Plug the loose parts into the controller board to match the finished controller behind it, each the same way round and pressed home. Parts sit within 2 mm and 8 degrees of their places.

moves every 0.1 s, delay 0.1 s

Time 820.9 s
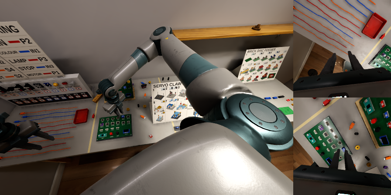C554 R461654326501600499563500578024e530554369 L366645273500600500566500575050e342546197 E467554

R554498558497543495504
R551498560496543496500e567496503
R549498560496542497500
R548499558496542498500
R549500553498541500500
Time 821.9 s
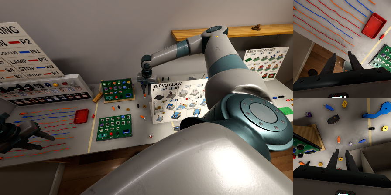C554 R506655369499600494594499465028e586553364 L366645273500600500566500575050e342546197 E467554

R522517503504522498500
R509511501502512499500
hold
hold
hold
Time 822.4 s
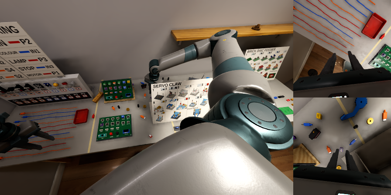C554 R514661370500600500582500443028e590556362 L366645273500600500566500575050e342546197 E467554

R500499499
hold
R499499499
R499499498
R499499498
hold
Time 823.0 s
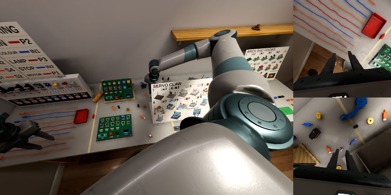C554 R514661370500600500582500443028e590556362 L366645273500600500566500575050e342546197 E467554

hold
R500499500500501500500
hold
hold
hold
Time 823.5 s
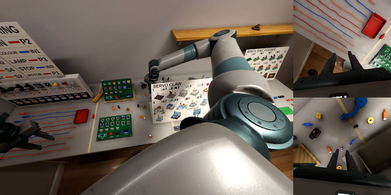C554 R513661370500600500582500442028e590556362 L366645273500600500566500575050e342546197 E467554

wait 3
R501506499500499500500
R500513500
R500522500
R500526501
R501523500
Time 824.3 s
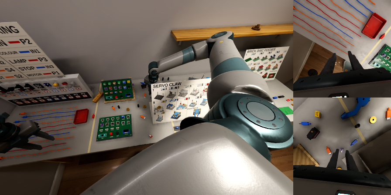C554 R513667370500600499582499443028e588559363 L366645273500600500566500575050e342546197 E467554

R500515500
hold
R500502499
hold
R501499499501500500472
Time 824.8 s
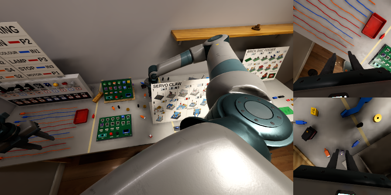C554 R513671371500600500582500443028e587561363 L366645273500600500566500575050e342546197 E467554

R501499499
R501499499500500500500
hold
hold
hold
